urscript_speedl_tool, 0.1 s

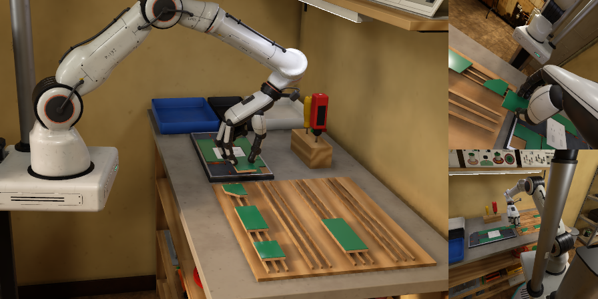R 70 641 1723, 1 100 -1, -99 0 -17, 33, tips 19 40 177, 33 92 178, 10 97 178, -14 60 80, -31 59 72. Base. Camera 726, 1 34 94, 100 -3 0

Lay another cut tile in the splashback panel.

speedl(in_tool([-0.190, 0.143, 0.027, -0.04, -0.01, 0.06]), a=5)
rq_move(221)
set_thumb([0.000, 0.000, 0.000])
set_index([0.000, 0.000, 0.000])
set_middle([0.000, 0.000, 0.000])
set_ring([0.000, 0.000, 0.000])
set_little([0.000, 0.000, 0.000])
set_base([0.000, 0.000, 0.00])
